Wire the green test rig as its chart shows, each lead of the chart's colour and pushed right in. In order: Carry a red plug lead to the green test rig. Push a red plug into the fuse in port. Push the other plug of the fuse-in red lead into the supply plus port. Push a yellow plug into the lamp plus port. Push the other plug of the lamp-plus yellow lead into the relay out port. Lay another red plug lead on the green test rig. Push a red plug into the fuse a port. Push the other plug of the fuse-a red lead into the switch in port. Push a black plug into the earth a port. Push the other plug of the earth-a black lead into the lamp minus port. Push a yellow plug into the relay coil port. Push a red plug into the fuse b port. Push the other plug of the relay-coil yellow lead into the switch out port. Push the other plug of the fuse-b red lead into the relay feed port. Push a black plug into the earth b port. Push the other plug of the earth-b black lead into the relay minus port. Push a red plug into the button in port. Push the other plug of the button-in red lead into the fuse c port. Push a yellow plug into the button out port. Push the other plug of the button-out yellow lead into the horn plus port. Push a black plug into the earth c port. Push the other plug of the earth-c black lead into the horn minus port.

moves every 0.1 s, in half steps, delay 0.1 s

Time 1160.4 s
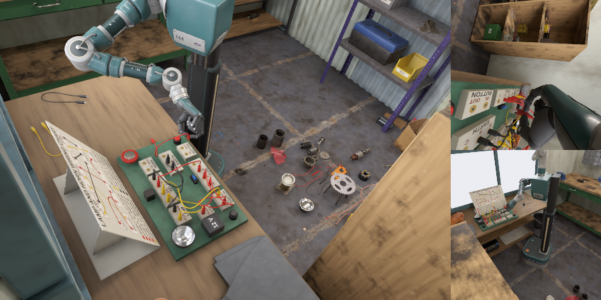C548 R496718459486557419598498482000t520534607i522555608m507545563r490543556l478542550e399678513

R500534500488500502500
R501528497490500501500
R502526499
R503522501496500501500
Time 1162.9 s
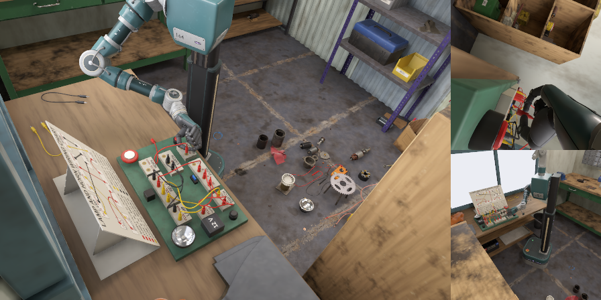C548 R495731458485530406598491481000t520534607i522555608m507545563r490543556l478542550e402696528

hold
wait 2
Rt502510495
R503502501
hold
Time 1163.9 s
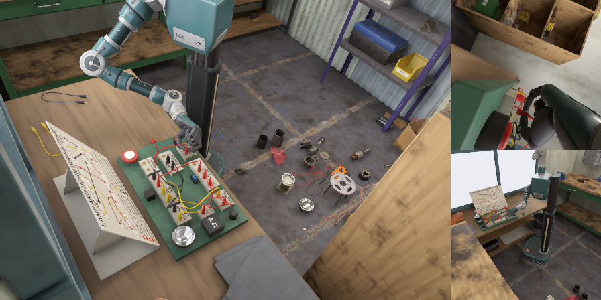C548 R495732458485529406598491481000t520535607i522555608m507545563r490543556l478542550e402697528

hold
R503504501
hold
R503500501
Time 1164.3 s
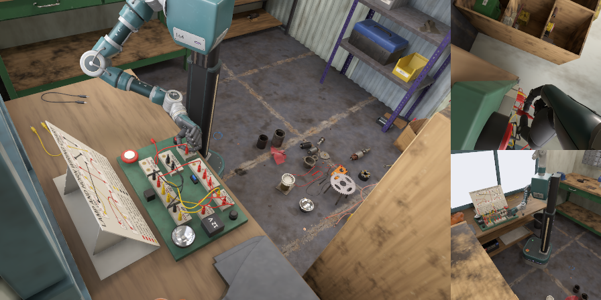C548 R495732458485529405598491481000t520535607i522555608m507545563r490543556l478542550e402697528

hold
hold
hold
hold
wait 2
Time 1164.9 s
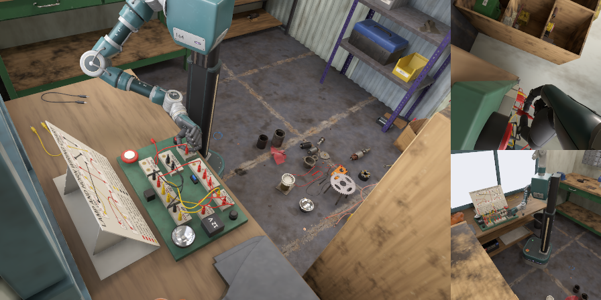C548 R496732458485529406598491481000t520535607i522555608m507545563r490543556l478542550e402697528

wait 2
R503498501
R501496502
R501496502
hold
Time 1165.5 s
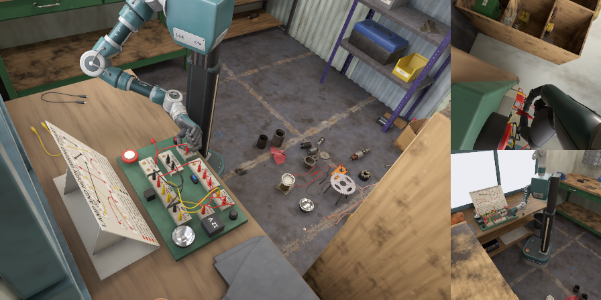C548 R496732458485529406598491481000t520535607i522555608m507545563r490543556l478542550e402697528

hold
R503500501
hold
R501502502
hold
R501504502
hold
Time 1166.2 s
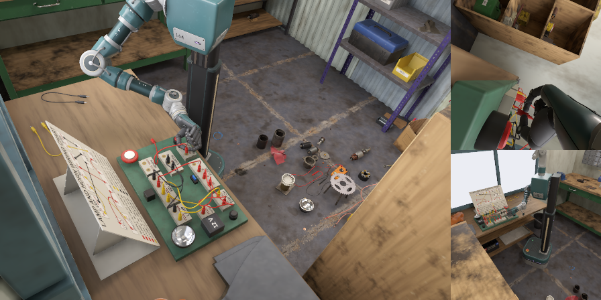C548 R495732458485529406598491481000t520535607i522555608m507545563r490543556l478542550e402697529

hold
R502502499
hold
R503502501
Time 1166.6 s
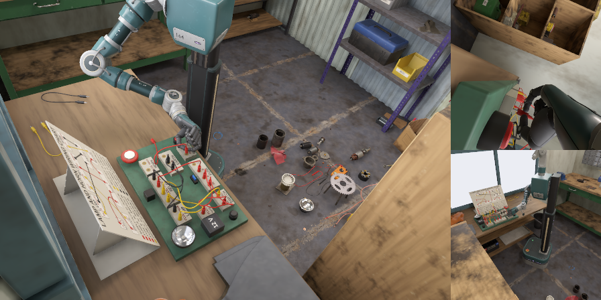C548 R495733458485529406598491481000t520535607i522555608m507545563r490543556l478542550e402697529

R504502501
Rt501510495i498492496
Rt500507496i498495497m500500499r500500499
R503502501
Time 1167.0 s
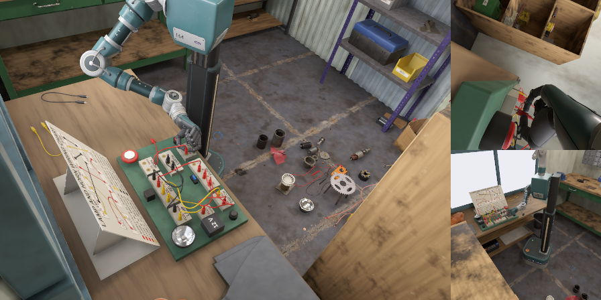C548 R495733458485529406598491481000t520534607i521555608m507545563r490543556l478542550e402697529

R504502501t501509495i501495497
Rt501508496i501496498
R504504501i501495497
R503500501t501509495i501493496
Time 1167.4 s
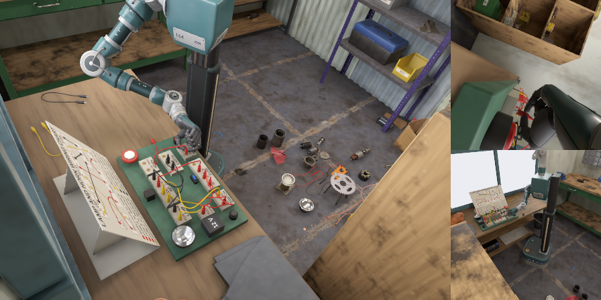C548 R495733458485529406598491481001t519534607i519555608m507545562r490543556l478542550e402697529

hold
hold
hold
hold
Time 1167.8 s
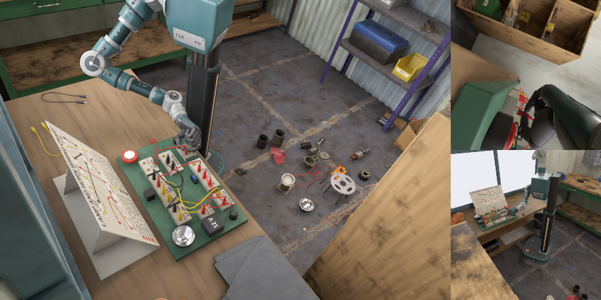C548 R495733458485529406598491481001t519534607i519555608m507545562r490543556l478542550e402697529

hold
Rt501507497i501496498
Rt501506497i501497498m500500501r500500501l500500501
R503500503
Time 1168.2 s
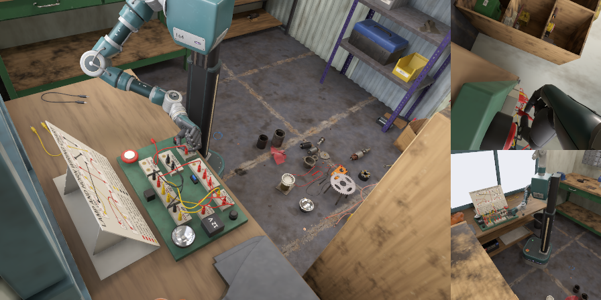C548 R495733458485529406598491481001t519534607i519555608m507545562r490543556l478542550e402697529

Rm500500502l501499501
R504500505
hold
R504502505
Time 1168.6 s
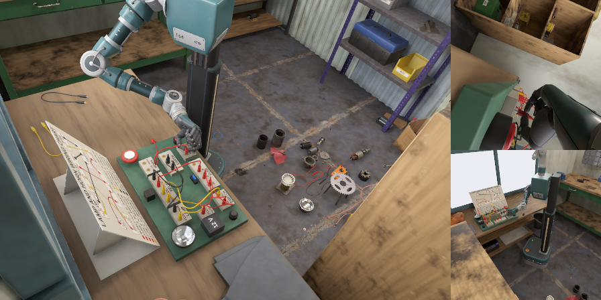C548 R495733459485529406598491481001t519534607i519556608m507545564r490543557l478541551e402698529

hold
R504504505
Rt501506497i501495498
R504502505t501507496i501494497m500500499
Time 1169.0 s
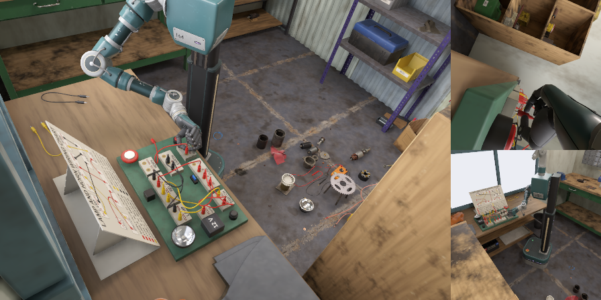C548 R496734460485529406598491481001t518534607i519556608m507545564r490543557l479541551e402698530

Rt501508496i501493496r500500499l500501500
R503500503t501505498i500496498
R503500503t501506497i500495497
Rt501505498i500496498
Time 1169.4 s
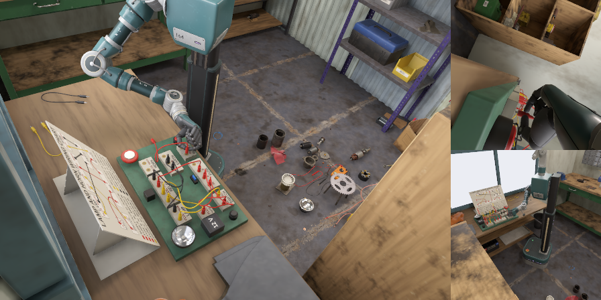C548 R496734460485529406598491481001t518534607i519556609m507545563r490543556l478542551e402698530

Rm500500501r500500501l500499501
hold
hold
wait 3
R503502501502500499500
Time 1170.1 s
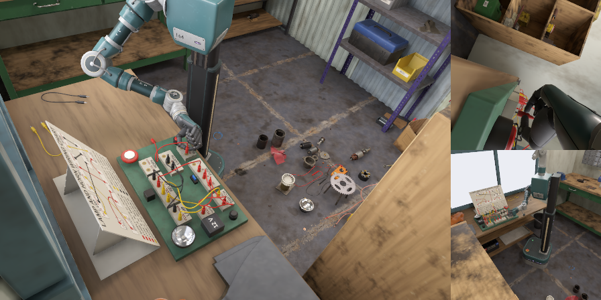C548 R496734460485529406598491481001t518534607i518556609m507545564r490543557l478541552e403698530

R504502501504500499500
hold
Rt502506497i501495497
hold
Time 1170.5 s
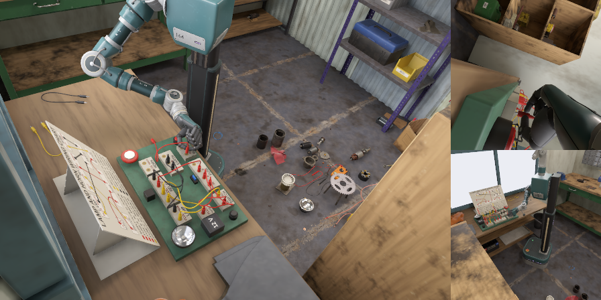C548 R496734460485531406598491481001t518534607i518556609m507545564r490543557l478541552e403698530

Rm500500499r500500499l501501499
Rt501507496i501494496
Rt502508496i502493496
Rt502509495i502492495
Rt502510495i502491495
Rr500501499
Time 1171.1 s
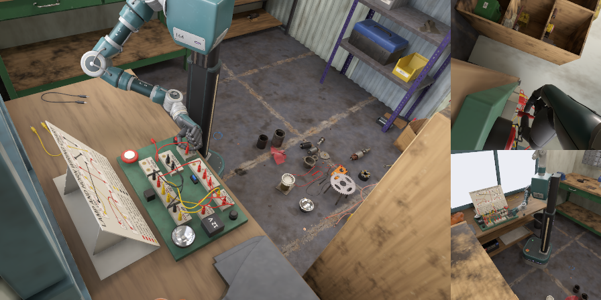C548 R496734460485531406598491481001t518535606i520556609m507545563r490543557l478542551e403698530

R503502501503500501500
R503504501
R503504501502500499500
hold
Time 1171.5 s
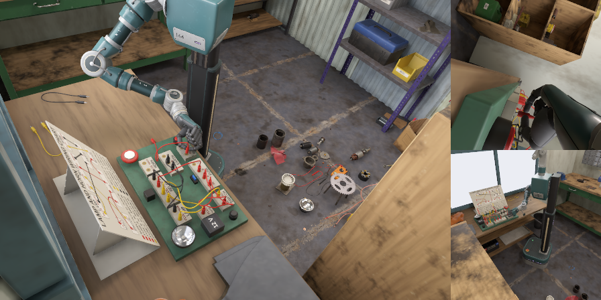C548 R496734460485532406598491481000t518535606i520555609m507545563r490543556l478542551e403698529

hold
R502502499
hold
hold
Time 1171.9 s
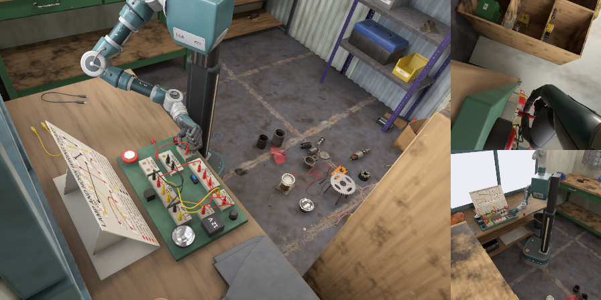C548 R496734460485532407598491481000t517535606i520555609m507545563r490543556l478542551e402698530

hold
R501502502503500501500
R501504502504500501500
hold
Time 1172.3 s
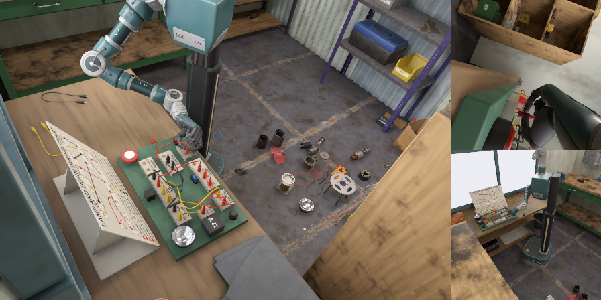C548 R496734460485533407598491481000t517535606i520555609m507545563r490543556l478542551e402698529

hold
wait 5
Rt504510495
hold
hold
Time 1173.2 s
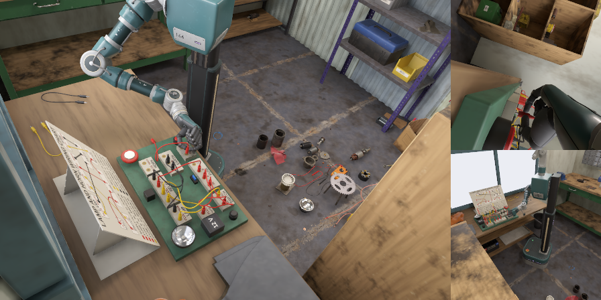C548 R496735460485534407598491481000t518535606i520555609m507545563r490543556l478542551e402698529

hold
hold
R502504499
R502506499
R502506499
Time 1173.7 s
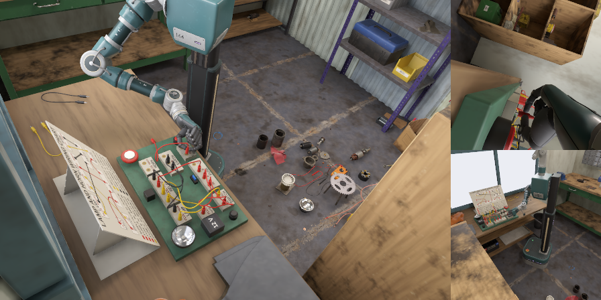C548 R496735460485534407598491481000t519537606i520553607m507545563r490543556l478542551e402698529

Rt500507497i500493496
Rt499506498i500494497
hold
R503500501
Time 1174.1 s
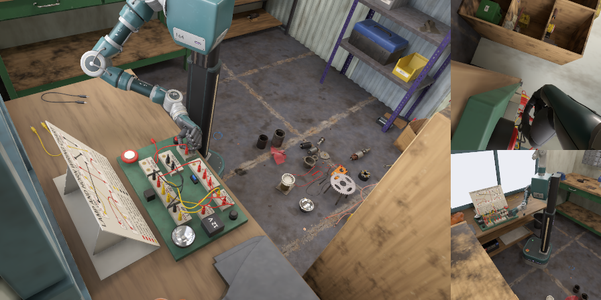C548 R496735460485534407598491481000t519540605i519551607m507545563r490543556l478542551e402698529

Rt500507497i502493496
hold
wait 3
R503500501t499502499i500499498m500500502r500498502l500499502
Rt499494501i499508500m500499507r500496505l500499503
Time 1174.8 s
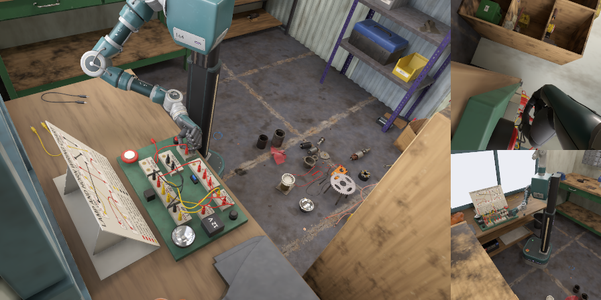C548 R496735461485534407598491481000t519540605i519551607m507545563r490543556l478542551e402698530

Rt499490501i499513500m500499509r500498508l501498507
Rt499490502i498511501r500499507l501498506
Rt499492502i499506501m500500505
Rt500497501r500500502l500500502
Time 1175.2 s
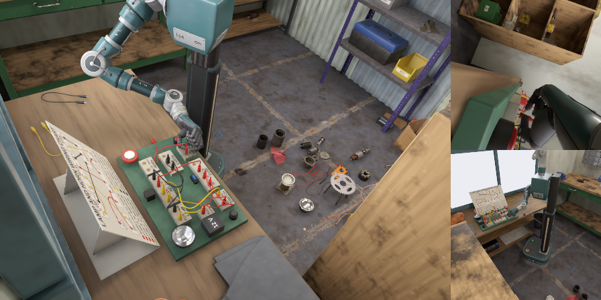C548 R496735461485534407598491481008t518531606i518563607m507544572r490540565l479539558e402698530

Rr500500501l500500501
Rt500501499
hold
R501498497504500501500
R501498496509498501500
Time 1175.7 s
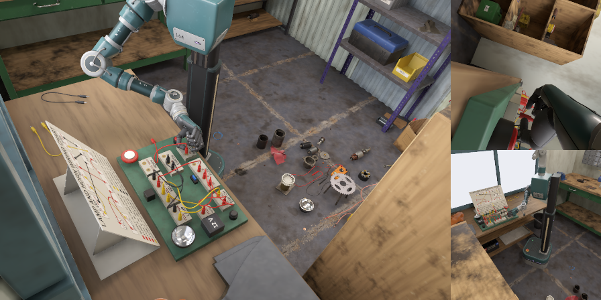C548 R496736461485534407598491481009t517530606i518564608m507543574r490540566l479539559e402698530

R502496495511498502500
R501498496513498502500
R501496496513498502500
R500496494511498502500
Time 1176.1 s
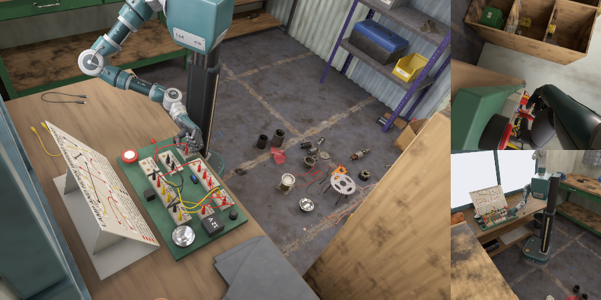C548 R495735459486543411598494482009t517530606i518564608m507543574r490540566l479539559e401694525

R502496495511498502500
R502496495511498502500
R502496495513498502500
R500494494511498502500
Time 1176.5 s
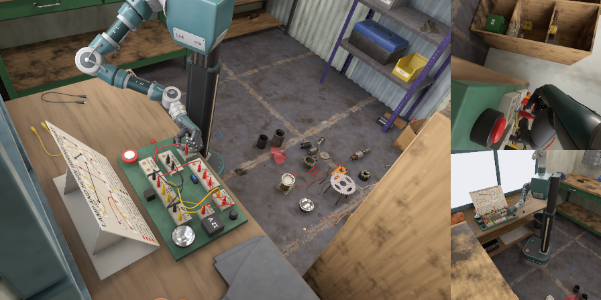C548 R495735458486550414598497483009t517530606i518564608m507543574r490540566l479539559e401690521

R500496494511498502500
R501496496511498502500
hold
R502500499504500501500
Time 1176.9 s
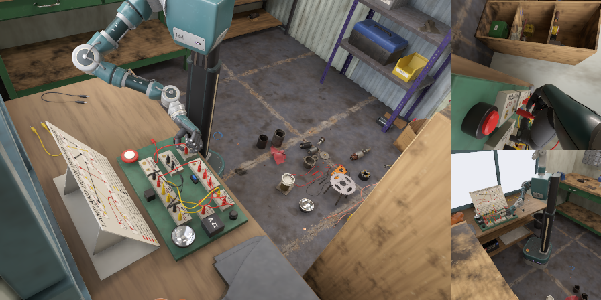C548 R495734457487555418599500484009t517530606i518564608m507543574r490540566l479539559e400686518

hold
hold
Rm499500500
hold
hold
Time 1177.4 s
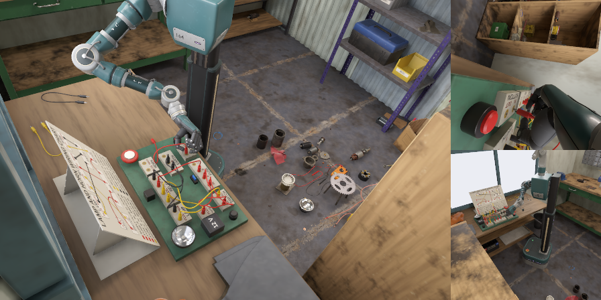C548 R495734457487556418599500484009t517530606i518564608m506543574r490540566l479539559e400685517

hold
hold
R500500500
hold
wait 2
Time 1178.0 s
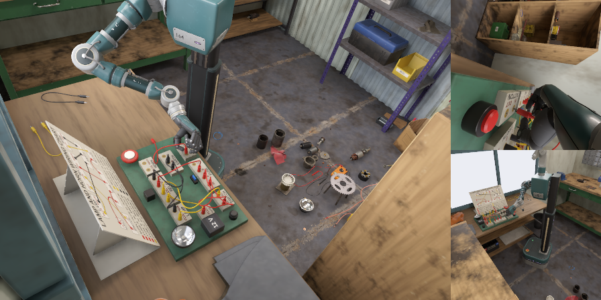C548 R495734457487556418599500484009t517530606i518564608m506543574r490540566l479539559e400685517

Rt500505500i500495500
hold
Rt500502500i501495500
Rt500498500i501494500
hold
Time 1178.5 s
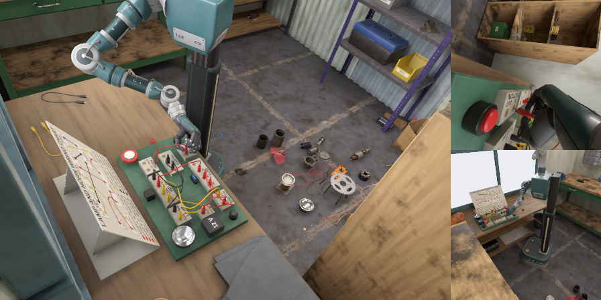C548 R495734457487556418599500484005t517532607i518560608m506543574r490540566l479539559e400685517

Ri500494500
Ri500494499
Rt501503499i501497498
Rt501508497i501494496m500500497r500500498l500500498
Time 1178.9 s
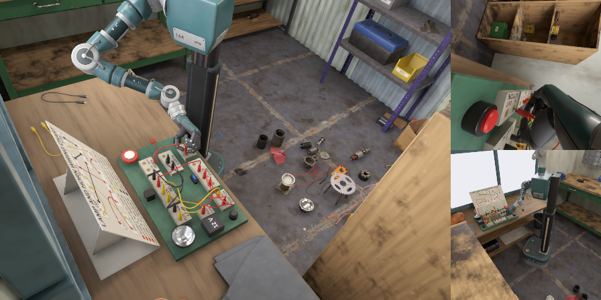C548 R495734457487556418599500484003t517530607i519554608m506543574r490540566l479539559e400685517

Rt501510496i502494495r500500497
R501500502i501493496m501500497r500500497l501500497
Rt501509495i502491495m501500497r500500497
R503500501t501510495m500500497r500500497l501501498
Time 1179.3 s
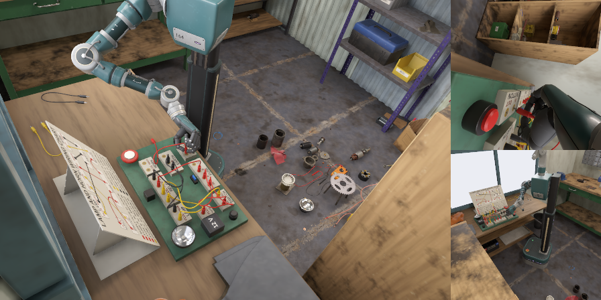C548 R494734457487556418599500484000t518533607i519553607m507544570r490540562l479539556e400685517

Rt501510495m500500497r500500497l500500498
Rt501510495i502490495m500500497r500500497l500500498
Rt501511495m500500497l500500498
Rm500500497r500501497l500501498
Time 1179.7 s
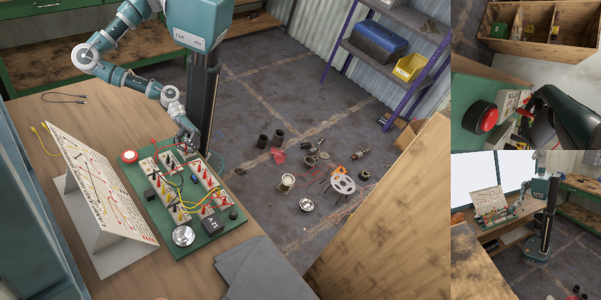C548 R495734457487556418599500484000t518535606i519551607m507545566r490540559l479540554e400685517

Rt501509496m500500497l500501498
Rt502510495i502492495
Rt502511494i502491494r499501499l500501499
Rt502512493i502490493
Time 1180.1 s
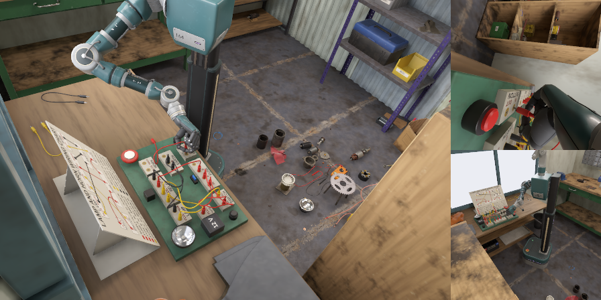C548 R495734457487556418599500484000t517538606i520548606m507545563r490541557l479541552e400685517

Rt502512494i502491494
Rt501506497i501498497m500499503r500500502l500500501
Rt501497500i499510500m500497506r500499503l501498505
Rt500492502i498516501m500498509r500499507
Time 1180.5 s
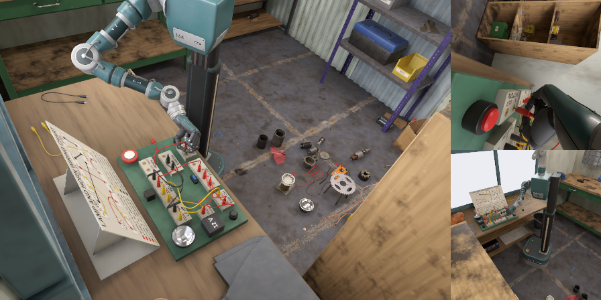C548 R495734457487556418599500484000t517538606i520549606m507545564r490541558l478541552e400685517

Rt501491501i498515502l500499506
Rt500493500i498508501m499501507r500500504
Rt500497499i499502500r500500502l500500502
Rt500500499r500500502l500500501
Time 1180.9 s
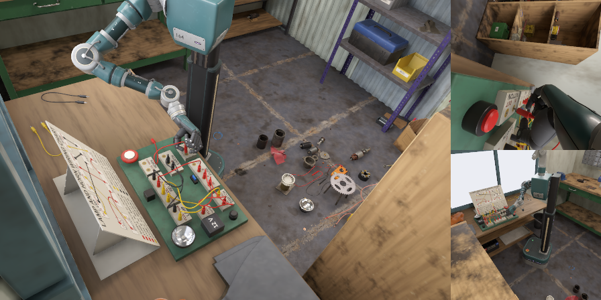C548 R495734457487556418599500484010t517529607i518565608m506543574r490540564l478539559e400685517

Rt500501500
Rm500500499
hold
hold
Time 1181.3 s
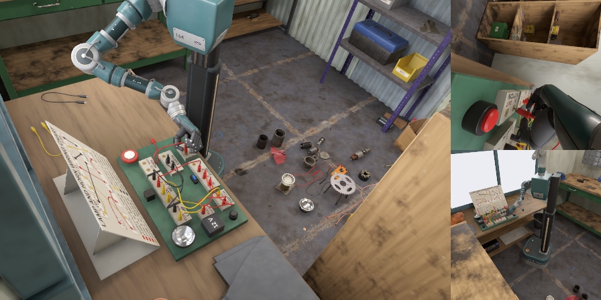C548 R495734457487556418599500484010t517529606i518565608m506543574r490540566l478539559e400685517

R503500503494500502500
R502500506488500502500m500500501
R503500508486500503500
R503498508486500503500
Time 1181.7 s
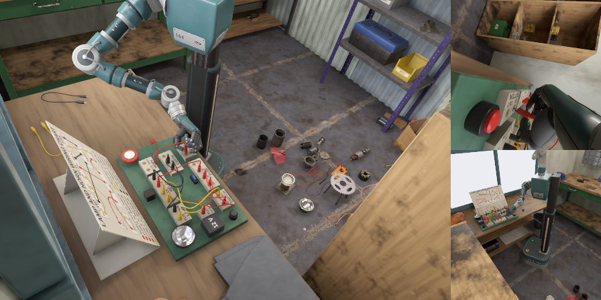C548 R495734458486552416599500484010t517529606i518565608m506543574r490540566l478539559e400686519

R504500505486500503500
R504500505486502503500
R504500505486502503500
R504500505486500503500
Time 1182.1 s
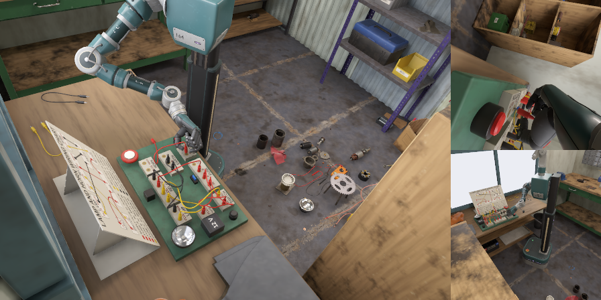C548 R495734458485543411599500483010t517529606i518565608m506543575r490540566l478539559e401691522

hold
hold
R503500501
hold
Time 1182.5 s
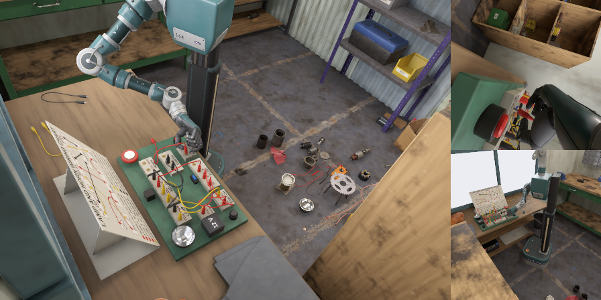C548 R495734459485539409599500483010t517529606i518565608m506543575r490540566l478539559e401693524

hold
hold
R502500499
hold
R501500497
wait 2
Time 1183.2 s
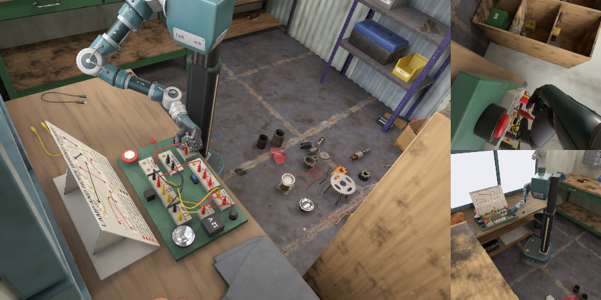C548 R495734458485539409599500483010t517529606i518565608m506543575r490540566l478539559e401693524

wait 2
Rt500505500i501495500
hold
Ri500495500
Ri500495500
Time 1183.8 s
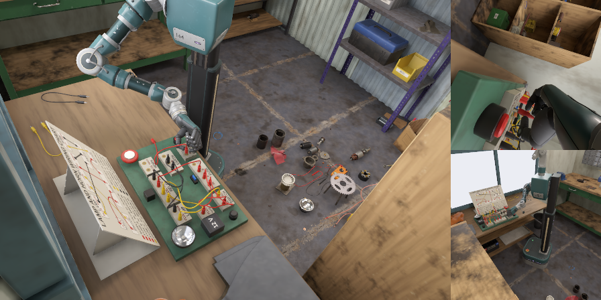C548 R495734458485539409599500483003t517533607i518561608m506543575r490540566l478539559e401693524

Rt500501500i500495500
Rt500502500i501495500
Rt501502498i501497498m500500499
Rt501507495i502493495m500500497r500500497l501500498
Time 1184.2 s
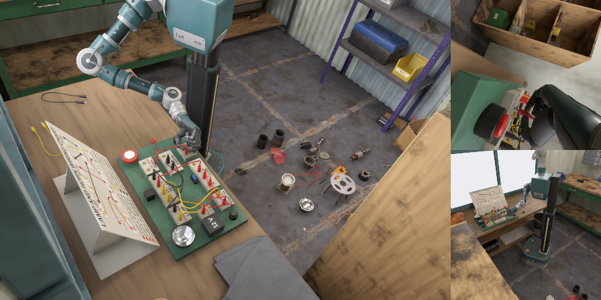C548 R495734458485539409599500483001t517534607i519557609m506543575r490540566l478539559e401693524

Rt501511493i502490492
Ri502490494m500500497r500500497l501500497
Rt501511495i502488494m500500497r500500497
Rm500500497l500500498
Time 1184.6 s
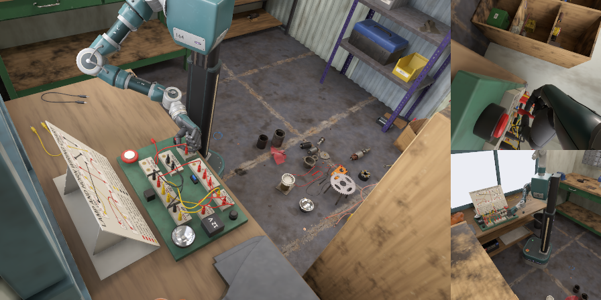C548 R495734458485539409599500483000t518536605i521557608m506543571r490540563l479539557e401693524

Ri501488493m500500497r500500497l500500498
Rm500500497l500500498
Rm500500497r500501497l500501498
hold
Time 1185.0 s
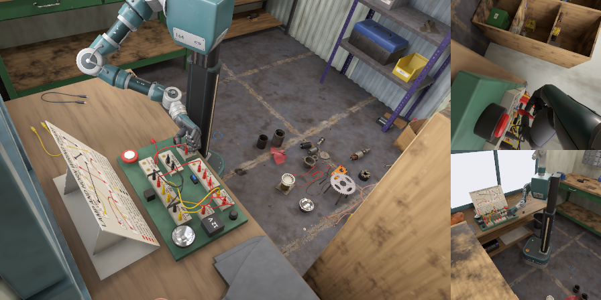C548 R495734458485539409599500483000t518536606i519556608m506543567r490540559l479540554e401693524

R503500503m500500497r500501498l500501498e499496496
hold
R504502505
R502502506m500501499r500501499l500501499
